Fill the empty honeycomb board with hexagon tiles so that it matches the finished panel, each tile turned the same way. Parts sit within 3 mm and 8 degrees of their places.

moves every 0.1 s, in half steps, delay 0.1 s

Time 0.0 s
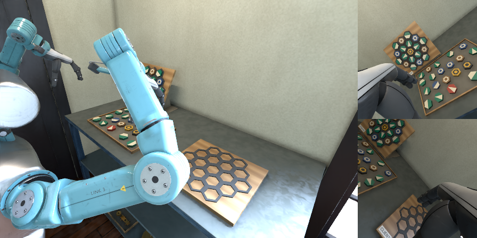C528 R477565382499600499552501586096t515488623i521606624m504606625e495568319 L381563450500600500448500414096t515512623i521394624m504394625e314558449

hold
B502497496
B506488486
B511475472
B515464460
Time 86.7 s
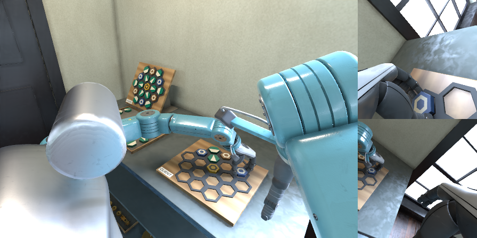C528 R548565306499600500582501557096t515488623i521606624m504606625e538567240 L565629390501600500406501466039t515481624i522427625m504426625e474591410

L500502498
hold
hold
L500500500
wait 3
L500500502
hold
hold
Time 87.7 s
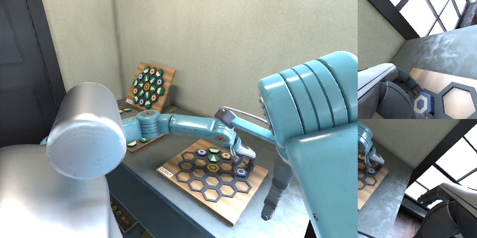C528 R548565306499600500582501557096t515488623i521606624m504606625e538567240 L565630390501600500406501466039t515481624i522427625m504426625e474591410

L500502500
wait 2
Lt501493499i499504499m500502499
Lt500501500i500501500m500501500
Li500499500m500499500
Lt500502500i500499500m500498500
Lt500502500i500498500m500497500
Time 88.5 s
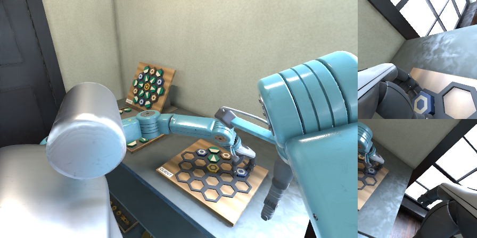C528 R548565306499600500582501557096t515488623i521606624m504606625e538567240 L565630390500600500406500466041t515482624i521426625m504425625e474591410

Li500498500
Lt500503500i500498500
Li500498500
Lt500503500
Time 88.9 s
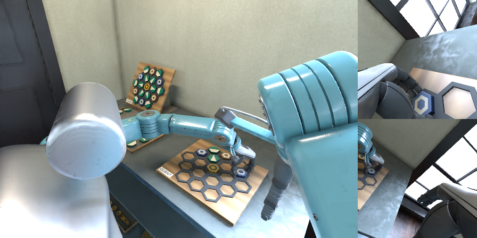C528 R548565306499600500582501557096t515488623i521606624m504606625e538567240 L565630390501600500406501466045t515483624i521423625m504423625e474591410

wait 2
Re504508508 L500496500e504504504
L500488500i500501500
L500480502i500500501
L500468502500500500500t500499500i500499500
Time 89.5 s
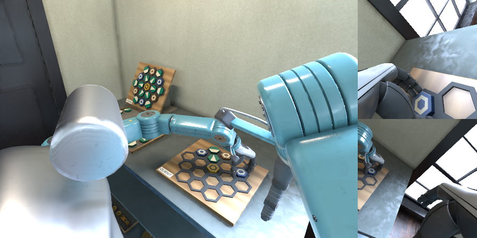C528 R549566306499600499582501557096t515488623i521606624m504606625e539569241 L565630390500600500406500466048t515485624i521423625m504423625e475592410

L492474504m500499500
L486484510
L474486520500498500500
L462486530500496500500
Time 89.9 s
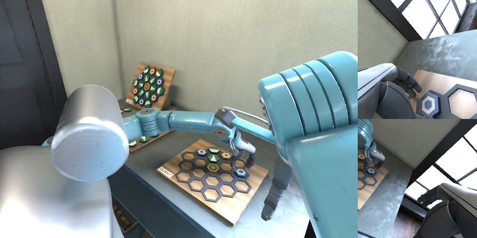C528 R548565306499600500582501557096t515488623i521606624m504606625e538568241 L563624391500600500406500466048t515485624i521422625m504422625e474589411

L448490542
L438494549500496500500
L425496557500496502500e437500569
L417496561500496502500
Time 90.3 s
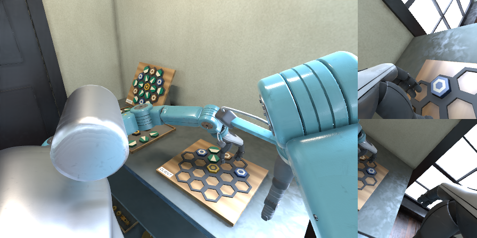C528 R548565306499600500582501557096t515488623i521606624m504606625e539568241 L553622399501600501407501464048t515485624i521422625m504422625e465589423

L415494563500496502500
L417494563498494502500
L417498561498494502500e420502551
L417502561500496502500
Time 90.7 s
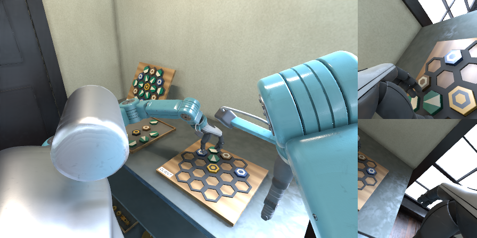C528 R548565306499600500582501557096t515488623i521606624m504606625e539568242 L535621412501600500408501461048t515485624i521422625m504422625e449590437

L417500563500496502500
L419500563500496502500
L417500565500496502500
L415500565500494502500e404504521
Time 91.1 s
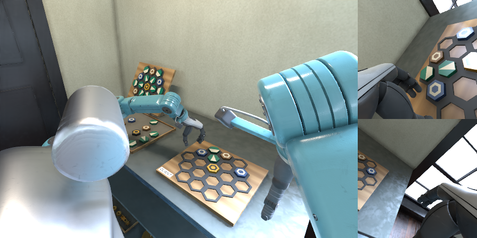C528 R548565306499600500582501557096t515488623i521606624m504606625e539568242 L517621426501600501409501458048t515485624i521422625m504422625e430592445

L415496565500494500500
L415496563500496500500
L415502563500496502500
L419506563498496502500
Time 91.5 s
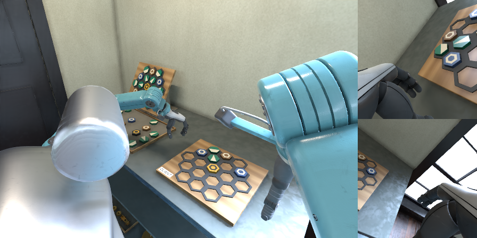C528 R548565306499600500582501557096t515488623i521606624m504606625e539568242 L501620438501600501411501455048t515485624i521422625m504422625e409593449

L425508559498496502500
L430508555500496502500
L440508547500496500500
L448510540500496500500
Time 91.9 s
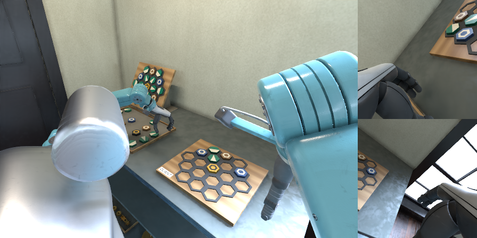C528 R548565306499600500582501557096t515488623i521606624m504606625e539568242 L482622452500600500412500452048t515485624i521422625m504422625e391596447

L460510532
L468510524
L480512516500498500500
L488516510
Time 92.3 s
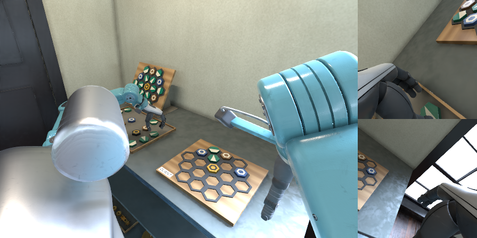C528 R548565306499600500582501557096t515488623i521606624m504606625e539568242 L473624459500600500413500450048t515485624i521422625m504422625e382596444

L496518504
L500518500
L500516500
L500510500
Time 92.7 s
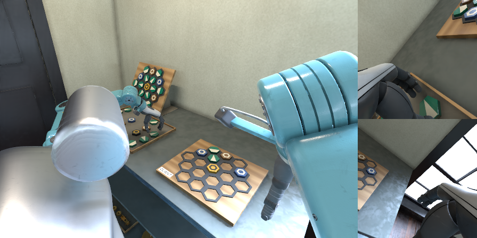C528 R548565306499600500582501557096t515488623i521606624m504606625e539568242 L471627460500600500413500450048t515485624i521422625m504422625e380597443

hold
L500502500
hold
hold
Lt500502500i500499500m500498500
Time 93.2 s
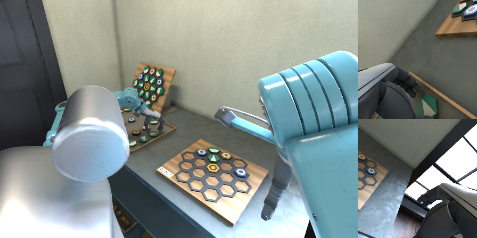C528 R548565306499600500582501557096t515488623i521606624m504606625e539568242 L471629460500600500414500450048t515485624i521422625m504422625e379597443

L498502500
L498504500
L500508500
L502510500
L502510500
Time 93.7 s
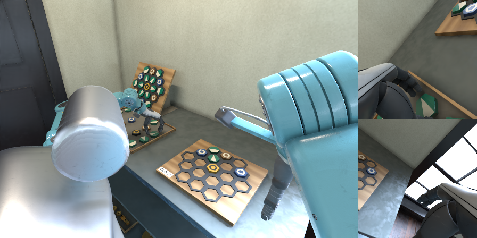C528 R548565306499600500582501557096t515488623i521606624m504606625e539568242 L471630460500600500414500450051t515486624i521421625m504420625e379597443

L500510500
L500510502
L500508502
L500506500
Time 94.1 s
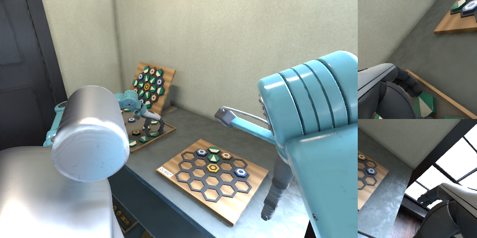C528 R548565306499600500582501557096t515488623i521606624m504606625e539568242 L471632461500600500414500450051t515486624i521421625m504420625e379598443

L500504498
hold
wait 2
Lt500495500i500505500m500505500
hold
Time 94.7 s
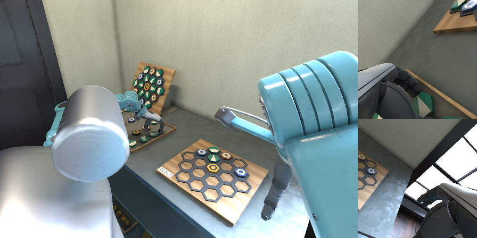C528 R548565306499600500582501557096t515488623i521606624m504606625e539568242 L471633461500600500414500450051t515486624i521421625m504420625e379598442

Lt500495500i500505500
Lt500496500i500504500m500504500
Lt500501500i500499500m500504500
Lm500501500
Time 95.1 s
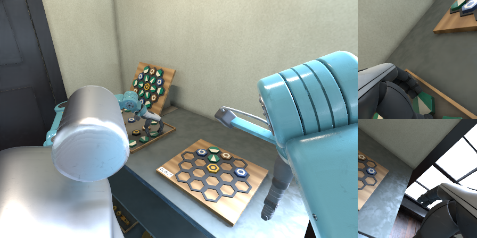C528 R548565306499600500582501557096t515488623i521606624m504606625e539568242 L471633461500600500414500450041t515482624i521426625m504425625e379598442

Lt501495500i500503500
Lt501489499i499507499m500501500
Lt501486498i499509499m500504499
hold
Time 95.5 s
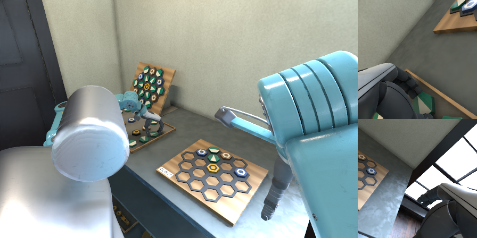C528 R548565306499600500582501557096t515488623i521606624m504606625e539568242 L471633461500600500414500450040t515481624i521426625m504426625e379598442

Lt501487498i500510499m500506499
L500498500i500510498
L500492500
L500484500i500509498
L500474500
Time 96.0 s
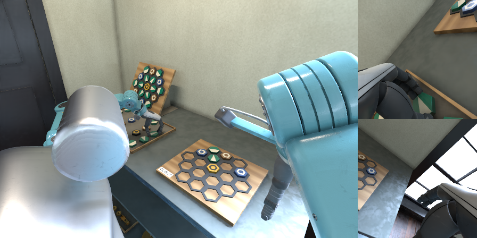C528 R548565306499600500582501557096t515488623i521606624m504606625e539568242 L471632461500600500414500450039t515481624i521427625m504427625e379598443

L504470496
L512470492
L524474484
L536480472500502500500e538490512
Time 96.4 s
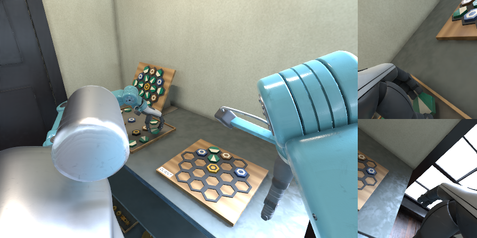C528 R548565306499600500582501557096t515488623i521606624m504606625e539568242 L473626459500600500414500450039t515481624i521428625m504427625e381597443

L548484462500504500500
L562488453500506500500
L576490445500506500500
L585488439502506500500e592488515
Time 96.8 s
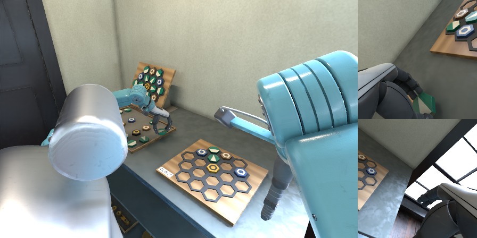C528 R548565306499600500582501557096t515488623i521606624m504606625e538568241 L485623451500600500412500453039t515481624i521428625m504427625e391596447

L589488435502506500500
L591492433500506500500
L591494433498506500500
L589496433500506498500e598486485
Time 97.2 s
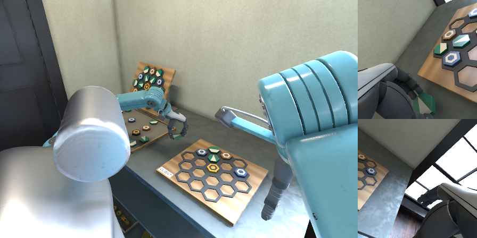C528 R548565306499600499582501557096t515488623i521606624m504606625e539568242 L504620437500600500410500457039t515481624i521428625m504427625e413594449

L589498431500508498500
L589498431500508498500
L589502431500506500500
L591504433500506500500t500486498m501504499
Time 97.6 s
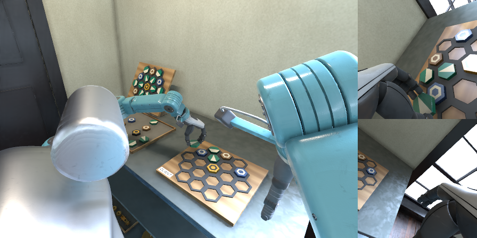C528 R548565306499600499582501557096t515488623i521606624m504606625e539568242 L523620422500600500408500461039t515481624i521428625m504427625e434591444

L589502437500506498500e586490453
L585502441502506498500
L574502447502506498500
L562504453500506498500
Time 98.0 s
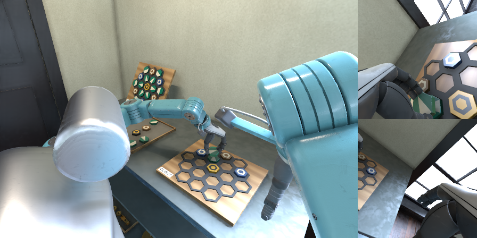C528 R548565306499600499582501557096t515488623i521606624m504606625e539569242 L542621408499600501406499465039t514481625i522428625m505427625e454590434

L550506462
L538508472500502498500
L526512480
L516516488
